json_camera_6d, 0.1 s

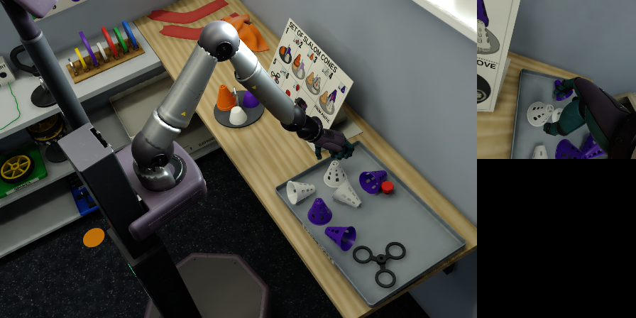R 301 -14 1679, 15 62 77, 99 -12 -10, 67, tips 15 5 124, 24 88 126, 6 88 126, -10 40 66, -21 39 60. Base. Camera 1434, -16 -63 -76
{"arm": {"position": [0.301, -0.014, 1.679], "rotation": [-0.024, -0.776, 0.631, 0.988, -0.115, -0.104], "gripper": 0.067, "thumb": [0.015, 0.005, 0.124], "index": [0.024, 0.088, 0.126], "middle": [0.006, 0.088, 0.126], "ring": [-0.010, 0.040, 0.066], "little": [-0.021, 0.039, 0.060]}, "base": [0.000, 0.000, 0.000]}

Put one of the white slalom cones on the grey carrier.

{"arm": {"position": [0.309, -0.003, 1.682], "rotation": [-0.031, -0.769, 0.639, 0.987, -0.124, -0.101], "gripper": 0.067, "thumb": [0.015, 0.006, 0.124], "index": [0.024, 0.088, 0.126], "middle": [0.006, 0.088, 0.126], "ring": [-0.010, 0.040, 0.066], "little": [-0.021, 0.039, 0.060]}, "base": [0.000, 0.000, 0.000]}
